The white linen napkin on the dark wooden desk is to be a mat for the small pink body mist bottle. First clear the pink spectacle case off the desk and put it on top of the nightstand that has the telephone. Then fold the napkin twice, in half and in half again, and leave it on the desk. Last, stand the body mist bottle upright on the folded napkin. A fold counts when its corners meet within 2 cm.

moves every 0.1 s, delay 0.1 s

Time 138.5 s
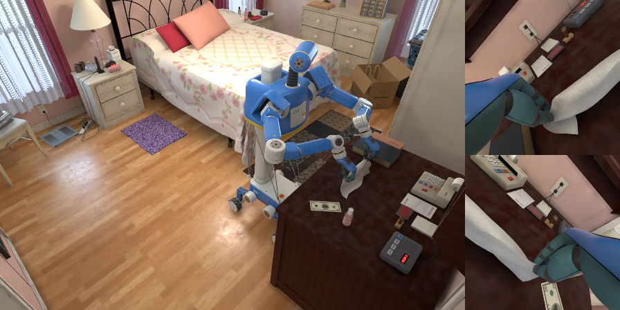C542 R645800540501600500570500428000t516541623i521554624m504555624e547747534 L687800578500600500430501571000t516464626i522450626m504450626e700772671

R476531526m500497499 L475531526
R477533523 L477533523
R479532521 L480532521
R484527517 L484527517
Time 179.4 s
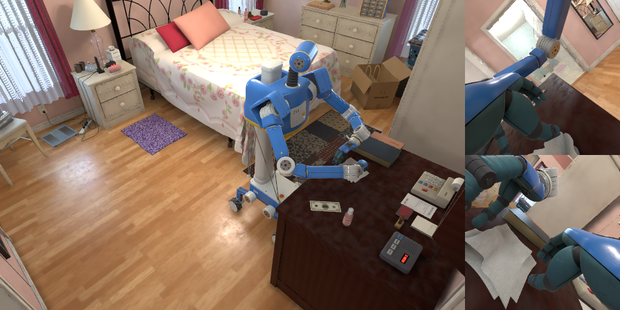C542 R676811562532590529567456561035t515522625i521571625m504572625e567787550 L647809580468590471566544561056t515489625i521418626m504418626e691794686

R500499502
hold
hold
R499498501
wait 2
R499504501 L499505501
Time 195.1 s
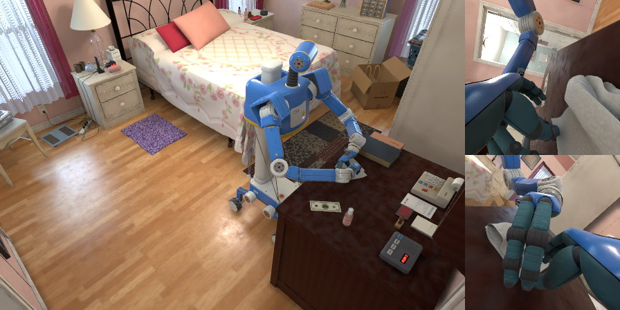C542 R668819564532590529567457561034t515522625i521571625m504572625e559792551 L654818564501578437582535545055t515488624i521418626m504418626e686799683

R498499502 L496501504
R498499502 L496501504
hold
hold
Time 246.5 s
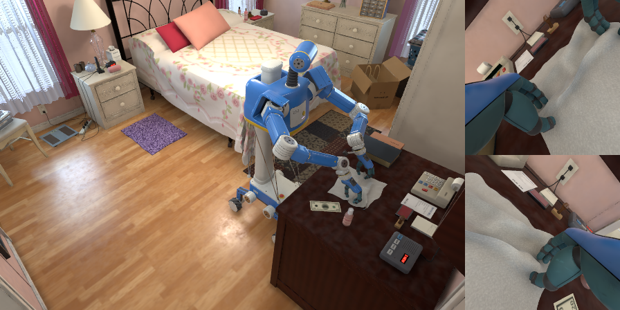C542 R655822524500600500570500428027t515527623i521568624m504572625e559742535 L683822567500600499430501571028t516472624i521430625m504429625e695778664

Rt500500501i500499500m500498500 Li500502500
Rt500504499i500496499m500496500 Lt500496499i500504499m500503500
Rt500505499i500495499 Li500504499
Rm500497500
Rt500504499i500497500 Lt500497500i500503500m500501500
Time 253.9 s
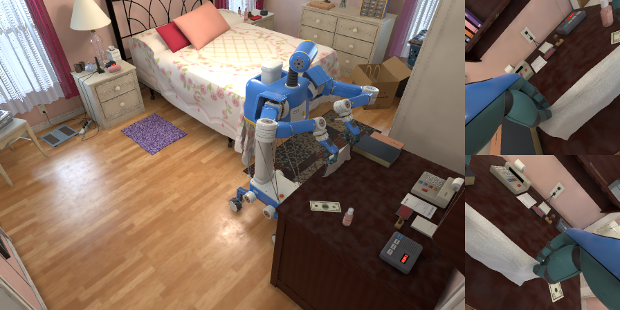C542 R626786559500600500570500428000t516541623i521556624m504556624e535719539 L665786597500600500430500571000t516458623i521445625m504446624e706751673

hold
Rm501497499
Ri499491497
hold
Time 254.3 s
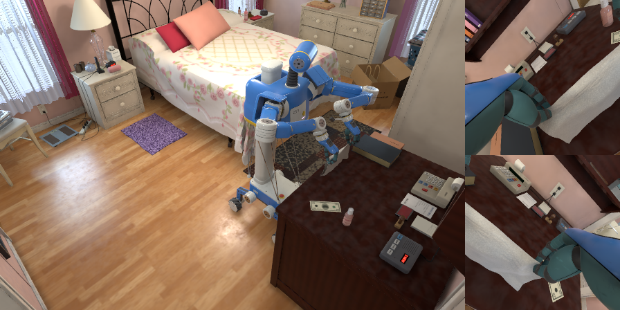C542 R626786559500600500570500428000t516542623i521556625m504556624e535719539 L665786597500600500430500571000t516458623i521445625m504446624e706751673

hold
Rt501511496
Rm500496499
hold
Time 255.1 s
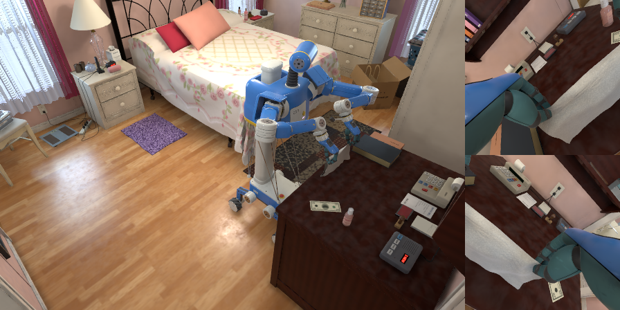C542 R626786559500600500570500428000t516541623i521556625m504555625e535719539 L665786597500600500430500571000t516458623i521445625m504446624e706751673

Rt501512495m500496498
hold
hold
hold
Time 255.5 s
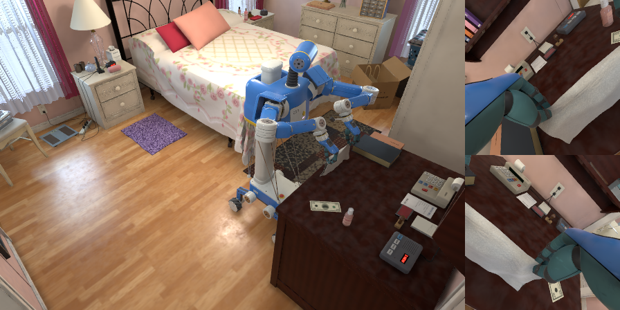C542 R626786559500600500570500428000t516541623i520555625m504555624e535719539 L665786597500600500430500571000t516458623i521445625m504446624e706751673

hold
R500499501 L501500500
R503504497 L504505496
R508511492 L509511492
R513520487 L515519486
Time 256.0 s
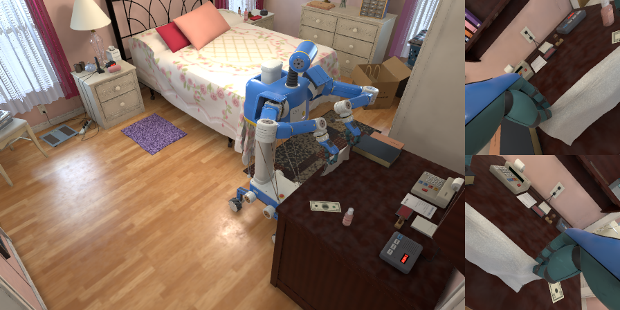C542 R627787558500600500570500428000t516541623i520555625m504555624e536719539 L666787596500600500430500571000t516458623i521445625m504446624e706752673

R517525483 L520524481
R519528481e517515494 L522527479
R520528481e519514495 L521528479
R519527481e519515496 L521528479
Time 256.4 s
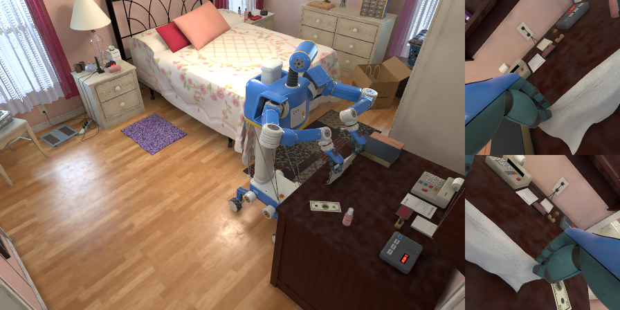C542 R634798551500600500570500428000t516541623i520555625m504555624e541725537 L674798588500600500430500571000t516458623i521445625m504446624e706756673

R519528481e518517496 L522528479
R520527480 L522527479
R520528480 L522528479
R520526480 L522526479
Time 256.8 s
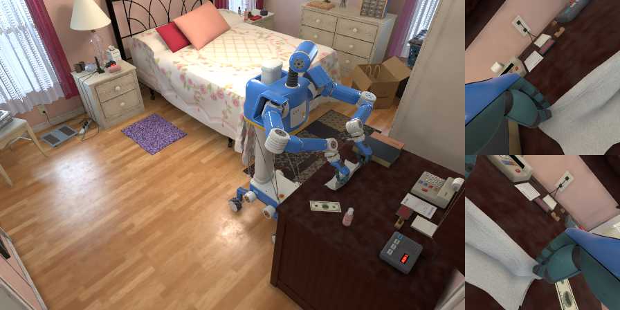C542 R643810542500600500570500428000t516541623i520555625m504555624e549731535 L683810579500600500430500571000t516458623i521445625m504446624e704762672

R519524480 L521525479e494508489
R516517483 L517519483
R512511488 L513511487
R506504494 L507505494
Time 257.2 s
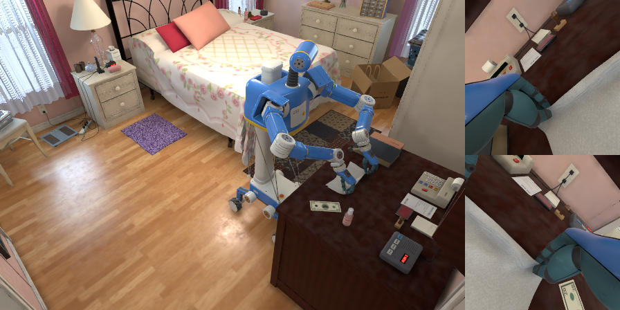C542 R650819534500600500570501428000t516541623i520555625m504555624e556738535 L691819570500600500430500571000t516458623i521445625m504446624e702765668

hold
hold
hold
hold
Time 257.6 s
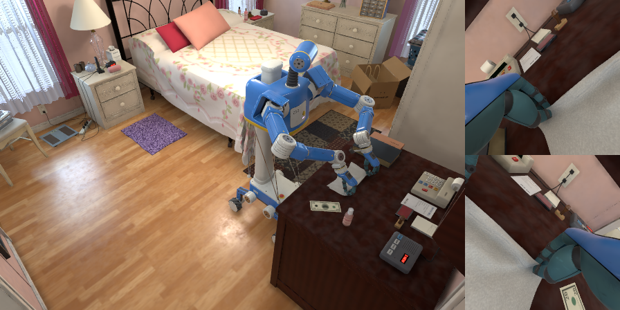C542 R651820533500600500570500428000t516540623i520555625m504555624e557739535 L692820569500600500430500571000t516458623i521445625m504446624e701766667

R500499500502500503500 L501498500502500502500
R501498499505500505500 L501497499505500505500
R503496497508500508500 L503496498509500508500
R503495497511500511500 L503496497512500511500
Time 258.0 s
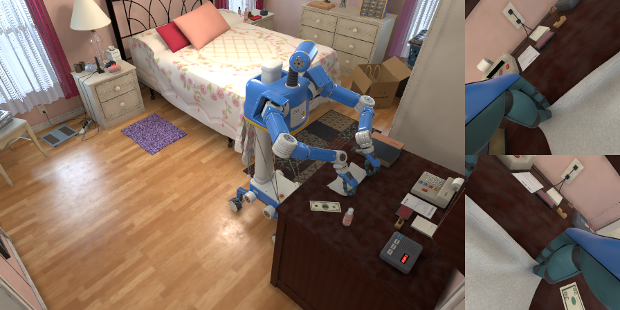C542 R651820533495600505570507428000t516540623i520555625m504555624e559738535 L692820569495600505430493571000t516458623i521445625m504446624e701765666

R504495496513500513500 L503495497513500513500
R504496497513500513500e522498504 L504495497513500513500
R504495497513500513500e524500505 L504495497513500513500
R503495497513500513500e525502506 L503495497513500513500
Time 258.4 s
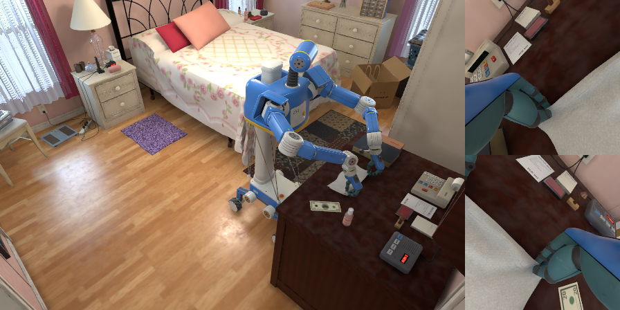C542 R652819532480596520567528431000t516540623i520555625m504555624e566737536 L693819568480596521433471568000t516458623i521445625m504446624e699762659

R503496497513500513500 L503496498513500513500
R503496497513500513500 L503496497513500513500
R503497497513500513500 L503497497513500512500
R503496497513500513500 L503496497512500512500
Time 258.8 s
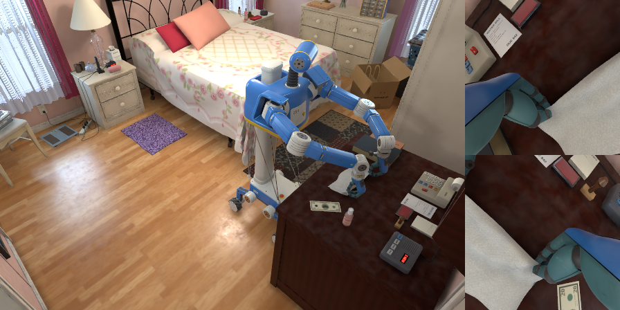C542 R653817531463585537559552439000t516540623i520555625m504555624e576739538 L694817567463585538441447561000t516458623i521445625m504446624e694760648

R502497498511500511500 L503497499511500510500
R501497499509500509500 L503498499509500508500
R501497500507500508500 L501497499508500507500
R501498499506500507500 L500497501505500505500
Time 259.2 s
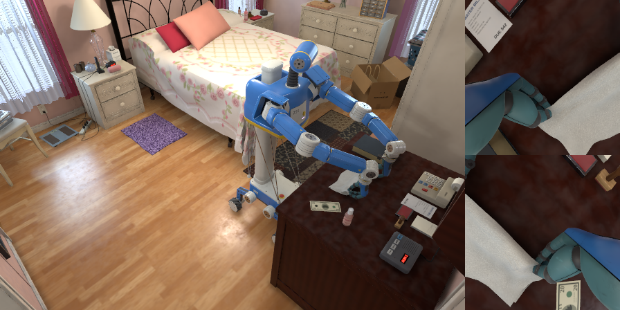C542 R654816530451571551549571449000t516540623i520555625m504555624e588744544 L695816566451571550450430551000t516458623i521445625m504446624e683757635

R500498499505500505500
R500498501504500503500 L500499504
hold
hold
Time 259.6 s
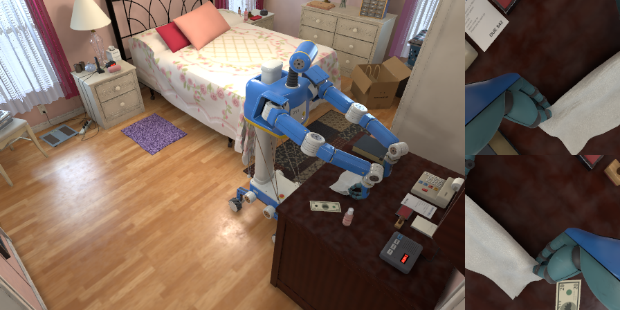C542 R654815530445562556544578456000t516540623i520555625m504554624e596747549 L694816566448566554454425548000t516458623i521445625m504446624e674754627

hold
L498498503
hold
hold
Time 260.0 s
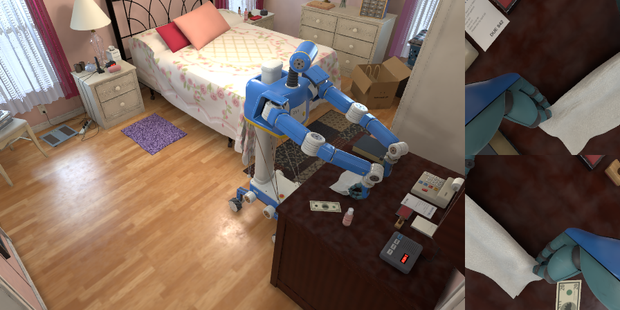C542 R654815530445562556544578456000t516540623i520555625m504554624e596748549 L695815566448566554454425547000t516458623i521445625m504446624e675754627

hold
Rm500497499
R499498501t500506498i500497498m500502500 Lt500496498i500503498m500497500
Rt500490501i501510500m500513501 L499498503t500511501i500490500m500486501
Rt499479501i501520500m500517501 Lt499523502i501481501m500479502
R499498501499500500500t499476502i501520501m500518501 L499497502t499525502i500480501m500481501
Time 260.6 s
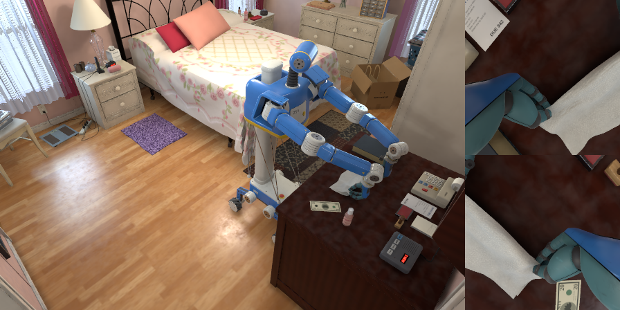C542 R654815530445562556544578456002t516540623i521557625m504558624e596748549 L695816566448566554454425547001t516459622i521443624m504442624e675754627

Rt499484500i500513500 L498497502499500499500t500516501
R499497501t500493500 Lt500507500i500495500m500496500
R500498501500500499500 Li500499500
L500498503499500500500
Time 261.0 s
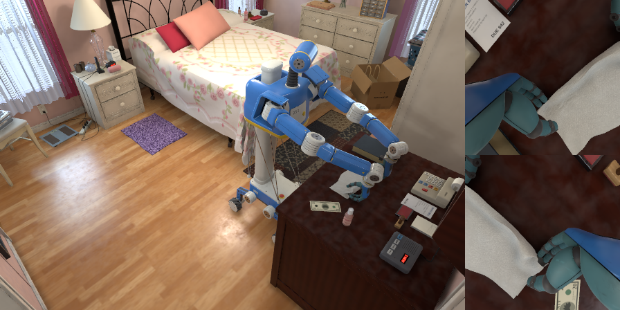C542 R654815530445563556544578455043t515518624i521576625m504576625e596747549 L695815566448567553453426548043t515482624i521424626m504424625e677754629

R499498501
R499498501499500500500 L499498502499500499500
hold
R499498502499500499500
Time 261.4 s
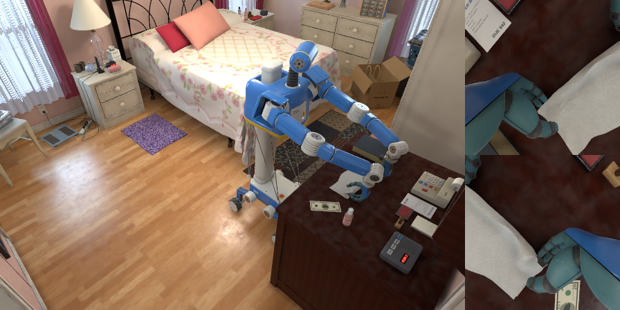C542 R655815529446563555544577455044t515517624i521576625m504576625e596747549 L695815566449568553453427549044t515483624i521424626m504423626e678755630

hold
R499497501 L499498502
L499497502499500499500
R500498501
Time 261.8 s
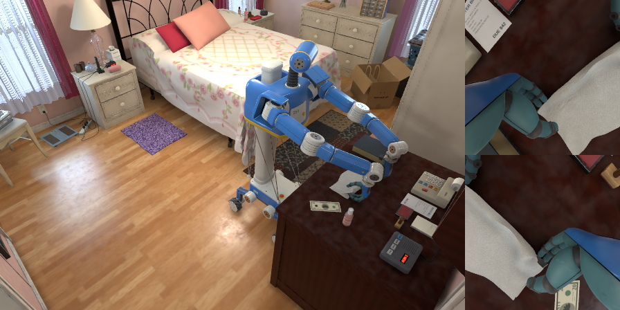C542 R655815530446564555545577454044t515517624i521576625m504576625e595747548 L695815566449568552452427549044t515483624i521424626m504423626e678755630

hold
R500498501499500500500 L499499502499500500500
R499498501499500499500
L499498502499500499500
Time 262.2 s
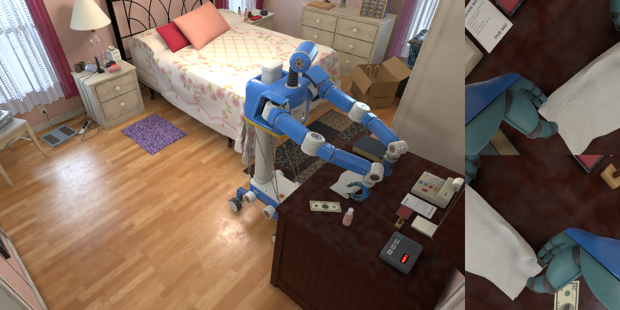C542 R655814529446564555545577454044t515517624i521576625m504576625e596747549 L695815566450569552452428550044t515483624i521424626m504423626e680755631

R499498501
R500498501499500499500
L500498502
R499497501497500498500
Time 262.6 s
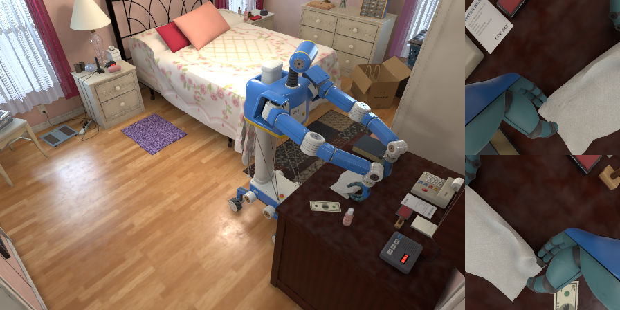C542 R655814529447565554546576453044t515517624i521576625m504576625e595747548 L695815565450570551451429550044t515483624i521424626m504423626e681755632

R499497501496500496500 L499497501499500499500
R499496501494500494500
R500496501493500493500
R500495501492500492500e482488490 L499498502499500500500
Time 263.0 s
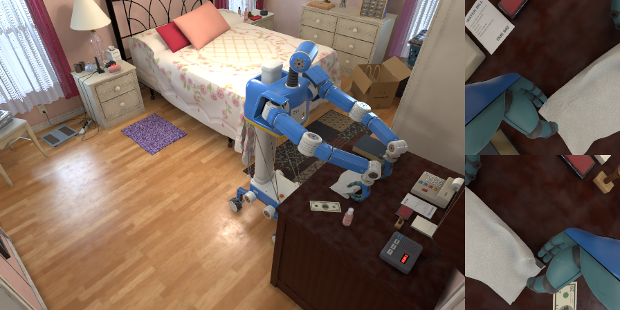C542 R655814529450571550549571449044t515517624i521576625m504576625e590744545 L696815565451571551450429551044t515483624i521424626m504423626e681755633

R500495500491500491500e481487491 L499498502499500499500
R500495500491500491500e481489492
R500496501491500491500e482492493 L499498502498500498500
R500495501491500491500e482491494 L500496501495500495500
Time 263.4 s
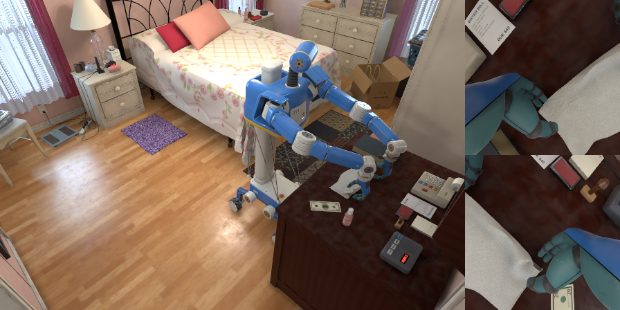C542 R656813528459582541557558442044t515517624i521576625m504576625e582739541 L695815565451572550450430551044t515483624i521424626m504423626e682756634

R500496501491500491500e484491495 L500496501492500492500
R500495502491500491500 L500495502489500490500
R500496501491500491500 L500494502487500488500e523499528
R499497501491500491500 L500495502487500487500e520499528
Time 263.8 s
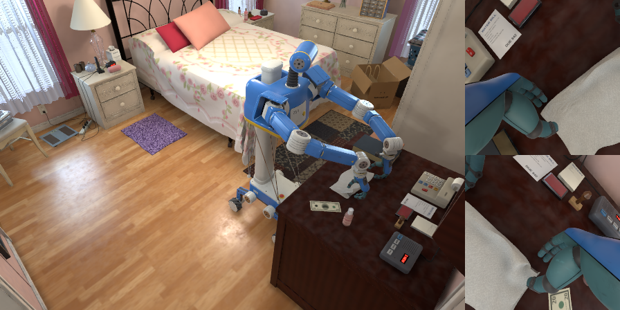C542 R657812528471591530564542435044t515517624i521577625m504576625e574735538 L696814565459581542443441558044t515483624i521424626m504423626e690757642

R500496501491500491500 L500495501487500487500
R500496501491500491500 L499495501486500487500
R500496500490500491500 L499495501486500487500
R500497501491500491500 L499495501486500487500
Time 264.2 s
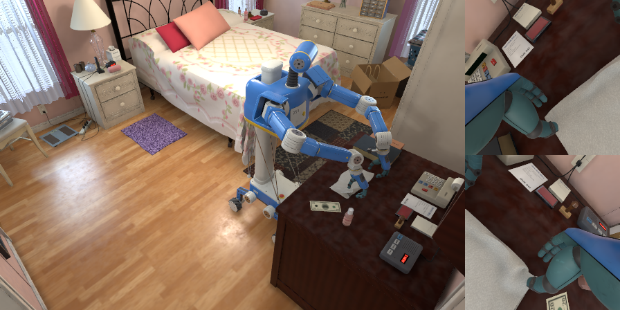C542 R657812527483597517568524431044t515517624i521577625m504576625e568733537 L697813564476594525434465567044t515483624i521424626m504423626e697757653

R500497501491500491500 L500496502486500487500
R499498501492500492500 L500496502487500488500
R500497501494500494500 L499496501488500489500
R500498501496500496500 L499497501491500491500
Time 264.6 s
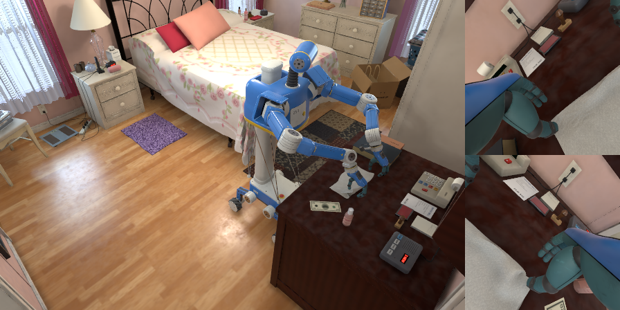C542 R658811526495600505570507429044t515517624i521577625m504576625e564732536 L697812564494600506430491571044t515483624i521424626m504423626e701759661

R500498500497500497500 L499498501494500494500
R499498501498500498500 L500499501497500497500
hold
hold
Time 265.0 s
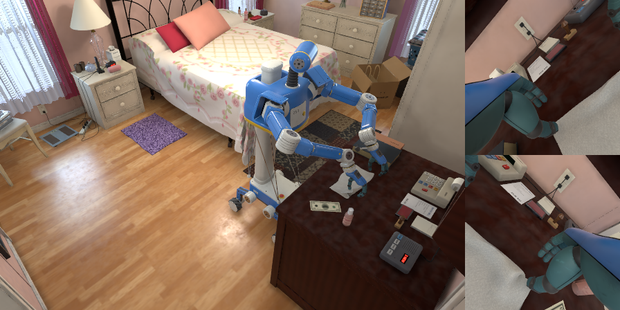C542 R658811526500600500570500429044t515517624i521577625m504576625e562733536 L697811563503600497430505572044t515483624i521424626m504423626e702760664

R500499501 L500498501
hold
hold
R498505504e502502500 L498504496
R497512506e503504500 L496511492
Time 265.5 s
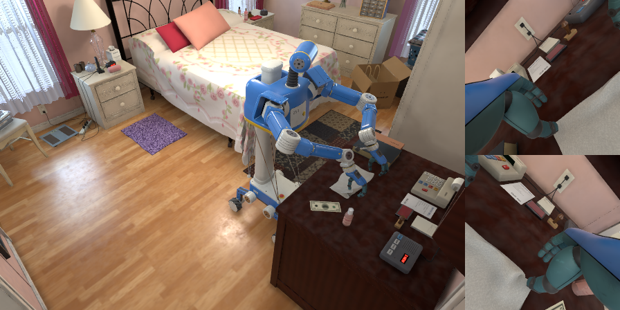C542 R658811526500600500570500429044t515517624i521577625m504576625e562733536 L698811563503600497430505571044t515483624i521424626m504423626e702760664

R497516506 L495516490
R498516504 L495517491
R499514502 L497516495
R500512501 L500513498e497505497
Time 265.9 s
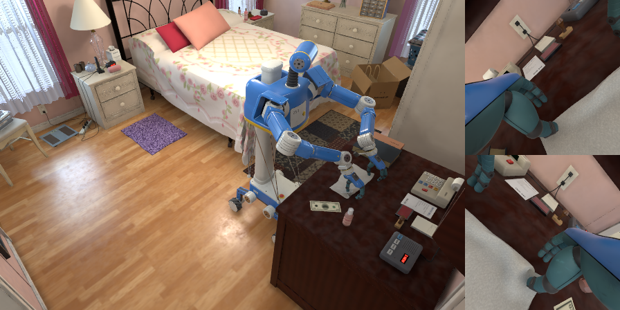C542 R657818528500600500570500429044t515517624i521577625m504576625e563735536 L696818559503600497430505572044t515483624i521424626m504423626e700763660

R502507499 L502508499e498501496
R503503498 L503502497
R504499497 L504499496
R504499497 L505498496
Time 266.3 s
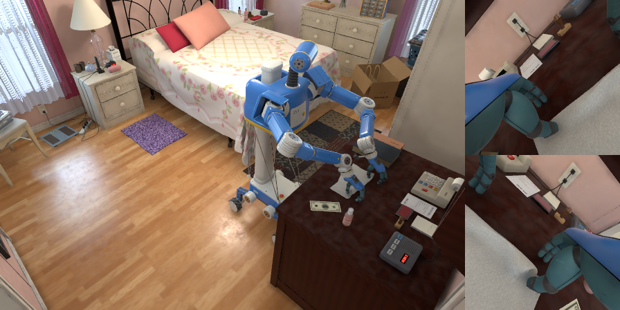C542 R658821527500600500570500429044t515517624i521577625m504576625e564738536 L697821558503600497430505571044t515483624i521424626m504423626e699764659

R504498497 L504498497
R503499497 L503498497
L503498498
L501498500
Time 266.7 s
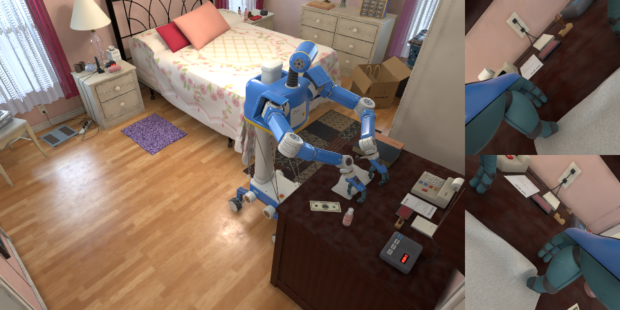C542 R660821525500600500570500429044t515517624i521577625m504576625e566738536 L699821556503600497430505571044t515483624i521424626m504423626e698764658

R500498501
hold
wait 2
R499491501t500495500i500506500m500506500 L499491501t500505500i500495500m500495500
R499483501t500493500i500507500m500507500 L499481502t500507500i500493500m500493500
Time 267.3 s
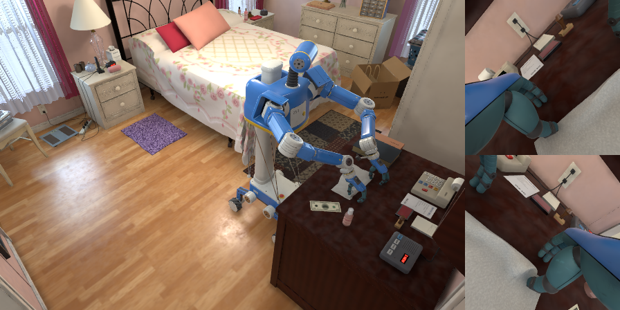C542 R660821525500600500570500429044t515517624i521577625m504576625e566738536 L699821556503600497430505572044t515483624i521424626m504423626e698764658

R497471502t500494500 L496468507500501500500
R494464504500499500500e492478501 L493463513500503500500
R492466505500494500500m500501500 L487468521500509500500
R492476506500488500500 L483478528500514499500e513487527
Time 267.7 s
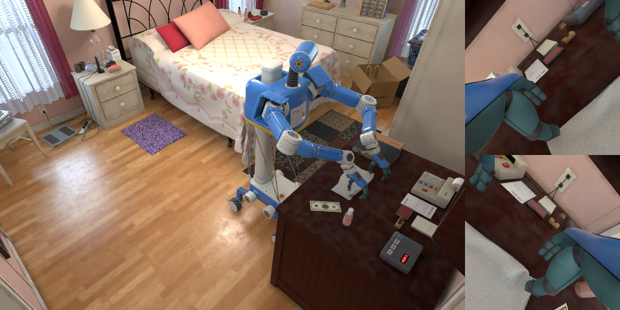C542 R659811526500600500570500429057t515511624i521583625m504583625e563732536 L697811558503600497432505573057t515489624i521417626m504417626e700760660

R491484505500485500500 L481486534501517499500
R490486505500483500500 L479490536501518500500
R488488505500483500500 L478491538501519500500
R488487506500483500500 L477491538501519500500
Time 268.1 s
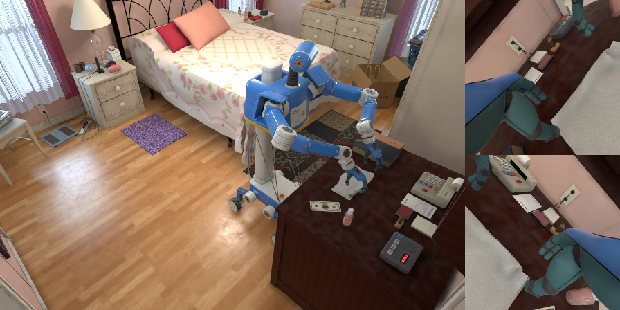C542 R656804528500600500583500444058t515510624i521583625m504583625e556727536 L690804571504600496449505586058t515489624i521417626m504417625e706755673

R488487507500483500500 L478490538501519500500
R488488507500484500500 L478491537501518500500e505486534
R488489506500485500500 L479491535501517500500
R489490505500486500500 L481492532501515500500
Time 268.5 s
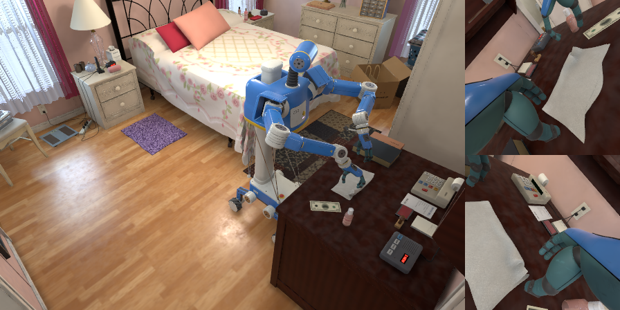C542 R651799530500600500594500465058t515510624i521583625m504583625e548724536 L681801586504600496474505596058t515489624i521417626m504417625e708751688

R492492504500489500500 L486493524501511500500
R494495503500493500500 L490496517501508500500
L495497508
R499499501500499501500
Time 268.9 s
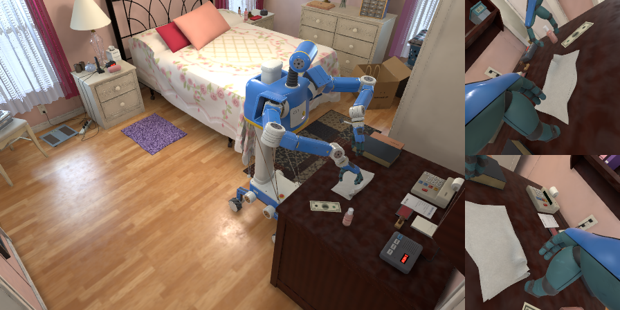C542 R648796531500600500598499480058t515510624i521583625m504583625e544723537 L675798596504600496490504599058t515489624i521417626m504417625e709747697

hold
hold
R499498501
R500499501500501499500t500512500i500488500m500488500
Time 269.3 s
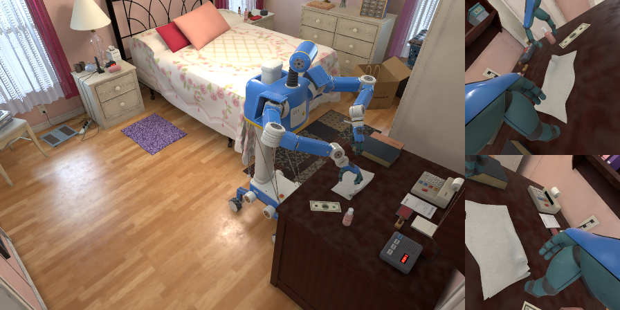C542 R647796531500600500598500481058t515510624i521583625m504583625e544723537 L675798597503600497492504600058t515489624i521417626m504417625e709747698

R501501501500504499500
R502504500500508500500t500512500i500488500m500488500
R504506499500512500500t500503500i500495500
R505508498500515500500t500503500i500496500
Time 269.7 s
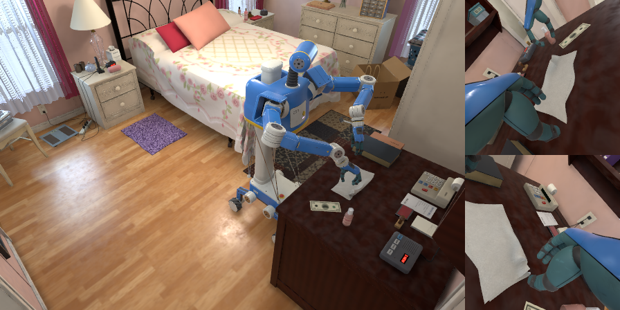C542 R648798531500600500597500474034t515522625i521571625m504570626e544724537 L675798597503600497492504600058t515489624i521417626m504417625e709747698

R505510498500517500500t500500499i500499500e514502499
R505511498500518500500t501506499i500496499m500497499
R506509498500518500500t500503500i500499500m500499500 L499499501500501500500
R505510498500518500500t500508499i500496499m500497499
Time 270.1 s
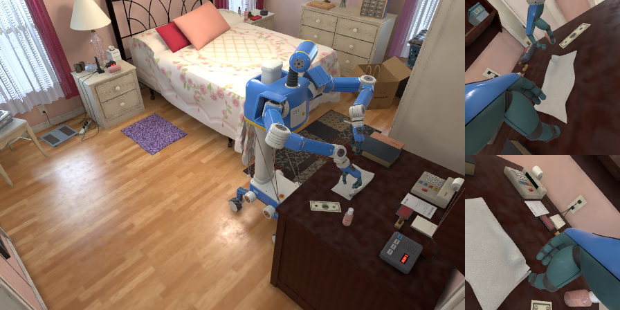C542 R650802530500600500589500454029t515524624i521568625m504568625e549725536 L675798597503600497492504600058t515489624i521417626m504417625e709747698

R505510498500518500500t500498500i500502500m500501500
R504510499500516500500t500498500
R504510500499513500500i500502501
R503513499499508500500
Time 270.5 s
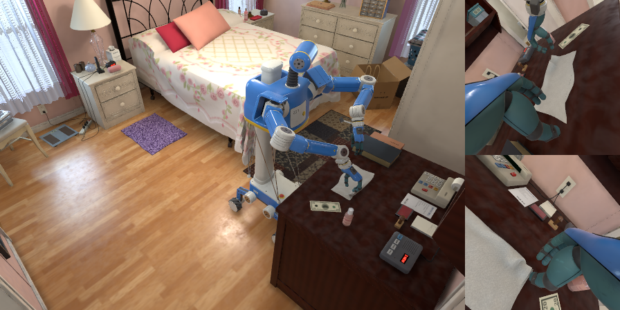C542 R653807529500600500574500432027t515526624i521568625m504568625e555728536 L675798597503600497493504600058t515489624i521417626m504417625e709747698

R503517499
R502520499500501500500
R501518500e508508500
R500512501
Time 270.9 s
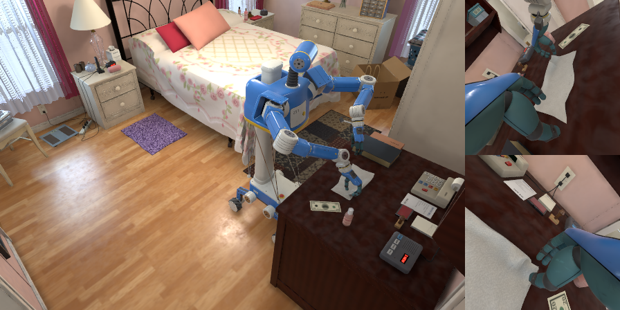C542 R654814528500600500570500428028t515525624i521568625m504568625e559733535 L675798597503600497493504600058t515489624i521417626m504417625e709747698

R499505501
hold
hold
hold
Rt500504500i500495500m500495500
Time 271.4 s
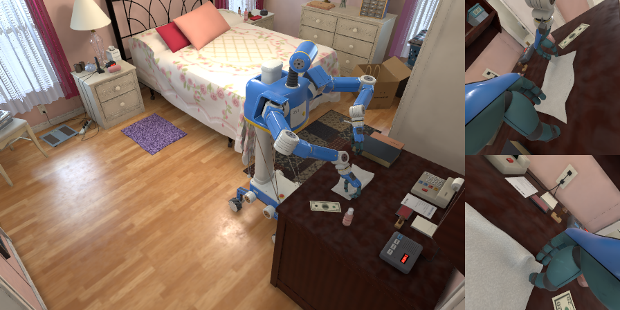C542 R654817528500600500570500429028t515525624i521568625m504568625e560734535 L675798597503600497493504600058t515489624i521417626m504417625e709747698

hold
Rt500504500i500495500m500495500
Rt500503500i500494500m500495500
Rt500503500i500495500m500495500
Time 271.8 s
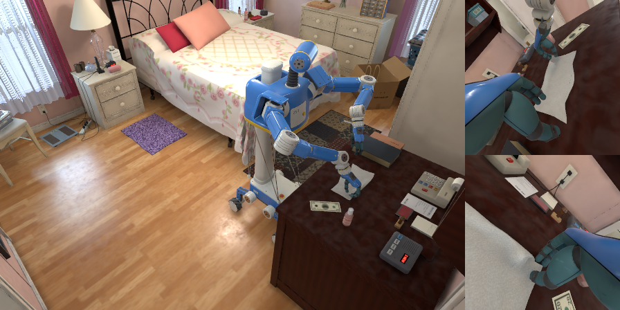C542 R654817528500600500570500429019t515529624i521563626m504563625e560734535 L675798597503600497493504600058t515489624i521417626m504417625e709747698

Rt500503500i500494500m500495500
Rt500503500i500494500m500495500
Rt500503500i500494500m500495500
Rt500503500i500494499m500495500
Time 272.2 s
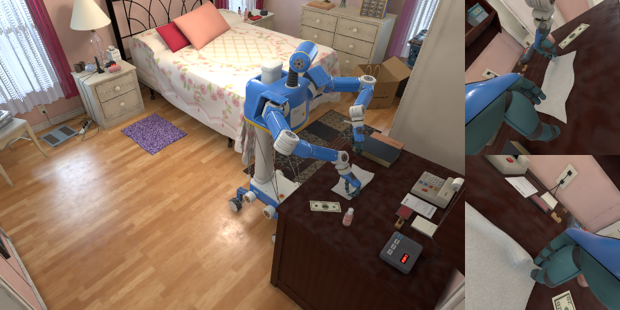C542 R654817528500600500570500429009t516532624i521556626m504557625e560734535 L675798597503600497493504600058t515489624i521417626m504417625e709747698

Rt500498500i500494499m500495500
Ri500494499m500495500
Rm500495500
Rt500501500i500499500m500499500
